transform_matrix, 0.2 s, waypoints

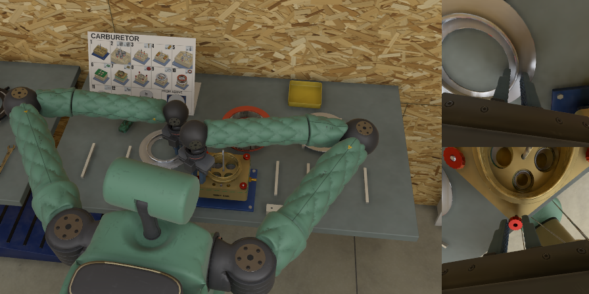R 434 -11 132, 0 0 -100, -42 -91 0, 24. L 617 106 18, 0 0 -100, -27 -96 0, 18. Base. Camera -575 -334 1512, 63 15 -76, 21 -98 -2
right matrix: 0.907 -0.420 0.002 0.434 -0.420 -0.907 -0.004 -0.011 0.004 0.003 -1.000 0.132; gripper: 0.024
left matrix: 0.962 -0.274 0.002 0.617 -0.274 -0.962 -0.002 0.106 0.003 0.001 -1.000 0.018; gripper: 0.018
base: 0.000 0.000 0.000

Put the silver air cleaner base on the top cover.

right matrix: 0.907 -0.421 0.002 0.434 -0.421 -0.907 -0.004 -0.011 0.003 0.003 -1.000 0.132; gripper: 0.000
left matrix: 0.962 -0.274 0.003 0.617 -0.274 -0.962 -0.002 0.106 0.003 0.001 -1.000 0.017; gripper: 0.000
